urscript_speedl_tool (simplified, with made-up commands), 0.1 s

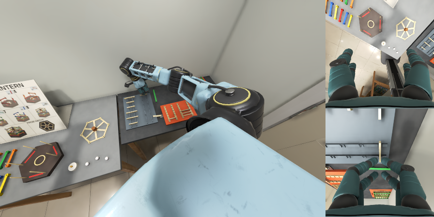R -119 573 523, 30 95 8, -27 1 96, 6, tips 19 -11 131, 19 11 131, -19 11 131, -19 -11 131. L -519 250 76, 0 100 0, 69 0 73, 112, tips 19 66 131, 19 -66 131, -19 -66 131, -19 66 131. Base. Head -47 57. Camera 1430, 0 84 55, 100 0 0

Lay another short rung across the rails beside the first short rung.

right: speedl(in_tool([-0.003, 0.000, 0.002, 0.00, 0.00, 0.00]), a=5)
right: rq_move(240)
right: set_thumb([0.000, 0.000, 0.000])
right: set_index([0.000, 0.000, 0.000])
right: set_middle([0.000, 0.000, 0.000])
right: set_ring([0.000, 0.000, 0.000])
left: speedl(in_tool([-0.002, 0.004, -0.001, 0.00, 0.00, 0.00]), a=5)
left: rq_move(0)
left: set_thumb([0.000, 0.000, 0.000])
left: set_index([0.000, 0.000, 0.000])
left: set_middle([0.000, 0.000, 0.000])
left: set_ring([0.000, 0.000, 0.000])
set_base([0.000, 0.000, 0.00])
set_head([0.00, 0.00])
